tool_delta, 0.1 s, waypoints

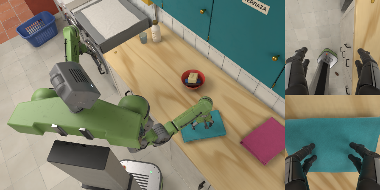R 199 1354 641, 0 100 0, -99 -1 -14, 90, tips 18 -53 147, 18 53 147, -18 52 147, -18 -53 147. L -551 1099 1057, 0 100 0, 90 0 44, 126, tips 18 74 147, 18 -74 147, -18 -74 147, -18 74 147. Camera 1395, -11 83 55, 99 14 0

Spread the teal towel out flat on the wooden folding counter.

R500500514500500500500t500500500i500500500 L500500500
